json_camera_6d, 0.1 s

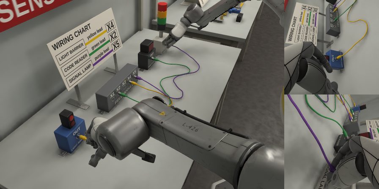R 154 -283 1455, -48 50 72, -45 56 -69, 0, tips 18 39 121, 19 62 122, 7 48 68, -11 47 60. L -129 156 668, -49 70 52, 5 62 -78, 12, tips 16 -31 122, 18 -71 124, 7 -47 80, -11 -44 71. Camera 731, 0 -78 -62
{"right": {"position": [0.154, -0.283, 1.455], "rotation": [0.753, 0.657, 0.044, -0.450, 0.562, -0.694], "gripper": 0.000, "thumb": [0.018, 0.039, 0.121], "index": [0.019, 0.062, 0.122], "middle": [0.007, 0.048, 0.068], "ring": [-0.011, 0.047, 0.060]}, "left": {"position": [-0.129, 0.156, 0.668], "rotation": [0.869, 0.362, 0.338, 0.046, 0.621, -0.783], "gripper": 0.012, "thumb": [0.016, -0.031, 0.122], "index": [0.018, -0.071, 0.124], "middle": [0.007, -0.047, 0.080], "ring": [-0.011, -0.044, 0.071]}}

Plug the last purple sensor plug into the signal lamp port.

{"right": {"position": [0.147, -0.286, 1.458], "rotation": [0.750, 0.660, 0.043, -0.453, 0.561, -0.693], "gripper": 0.000, "thumb": [0.020, 0.059, 0.114], "index": [0.022, 0.046, 0.114], "middle": [0.007, 0.049, 0.068], "ring": [-0.011, 0.046, 0.060]}, "left": {"position": [-0.130, 0.157, 0.669], "rotation": [0.869, 0.361, 0.338, 0.046, 0.621, -0.782], "gripper": 0.012, "thumb": [0.017, -0.031, 0.122], "index": [0.018, -0.071, 0.124], "middle": [0.007, -0.047, 0.080], "ring": [-0.011, -0.044, 0.071]}}
